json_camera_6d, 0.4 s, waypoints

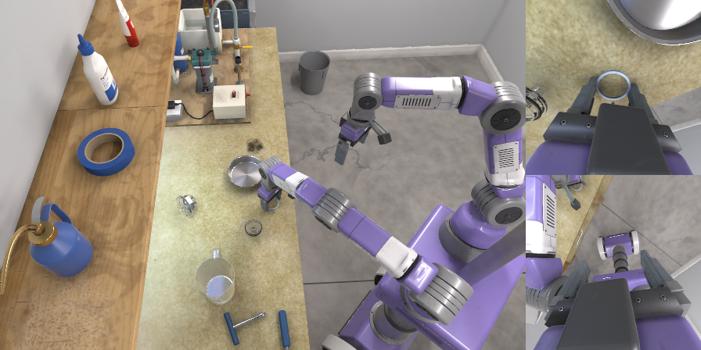R 254 -76 1069, 1 55 84, 67 -62 40, 94. L 32 103 1405, 2 55 83, 67 -62 40, 60. Camera 1245, -1 -55 -84
{"right": {"position": [0.254, -0.076, 1.069], "rotation": [-0.739, -0.558, 0.378, 0.674, -0.623, 0.398], "gripper": 0.094}, "left": {"position": [0.032, 0.103, 1.405], "rotation": [-0.739, -0.555, 0.381, 0.674, -0.622, 0.399], "gripper": 0.060}}

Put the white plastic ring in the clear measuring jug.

{"right": {"position": [0.254, -0.076, 1.069], "rotation": [-0.739, -0.558, 0.378, 0.674, -0.623, 0.398], "gripper": 0.094}, "left": {"position": [0.031, 0.088, 1.376], "rotation": [-0.739, -0.556, 0.380, 0.674, -0.623, 0.399], "gripper": 0.055}}
